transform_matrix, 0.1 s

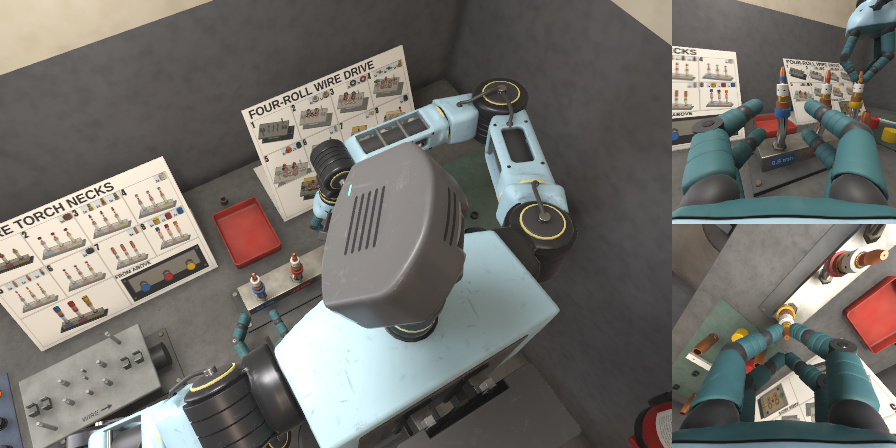R 366 -69 177, 0 0 -100, 69 72 0, 3, tips 18 -7 131, 19 13 131, -19 6 130, -19 -4 130. L 290 151 120, 90 -38 22, -39 -92 0, 42, tips 19 29 131, 19 -30 132, -19 -29 131, -19 29 131. Base. Camera -88 165 1079, 45 -23 -86, -49 -87 -2
right matrix: -0.720 0.694 0.000 0.366 0.694 0.720 0.001 -0.069 0.001 0.001 -1.000 0.177; gripper: 0.003; thumb: 0.018 -0.007 0.131; index: 0.019 0.013 0.131; middle: -0.019 0.006 0.130; ring: -0.019 -0.004 0.130
left matrix: -0.201 -0.390 0.899 0.290 0.085 -0.921 -0.380 0.151 0.976 0.001 0.218 0.120; gripper: 0.042; thumb: 0.019 0.029 0.131; index: 0.019 -0.030 0.132; middle: -0.019 -0.029 0.131; ring: -0.019 0.029 0.131
base: 0.000 0.000 0.000

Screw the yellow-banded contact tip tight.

right matrix: -0.470 0.883 -0.001 0.362 0.883 0.470 0.001 -0.072 0.001 0.000 -1.000 0.178; gripper: 0.000; thumb: 0.018 0.007 0.124; index: 0.019 -0.008 0.120; middle: -0.019 -0.012 0.120; ring: -0.019 0.014 0.119
left matrix: -0.201 -0.390 0.899 0.290 0.086 -0.921 -0.380 0.151 0.976 0.001 0.218 0.120; index: 0.019 -0.029 0.131; middle: -0.019 -0.028 0.131
